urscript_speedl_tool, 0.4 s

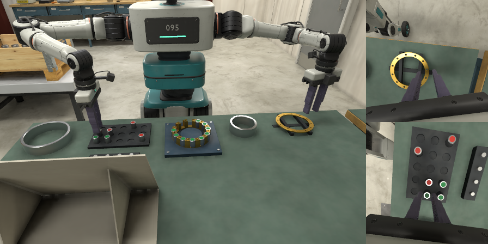R -334 496 735, 0 100 0, 5 0 -100, 29. L 505 477 812, 0 100 0, 95 0 30, 34. Base. Camera 1405, -1 55 84, 100 2 0

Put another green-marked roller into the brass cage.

speedl(in_tool([0.000, 0.000, 0.019, 0.00, 0.00, 0.00]), a=5) # right
rq_move(198) # right
speedl(in_tool([0.000, 0.000, 0.000, 0.00, 0.00, 0.00]), a=5) # left
rq_move(187) # left
set_base([0.000, 0.000, 0.000])
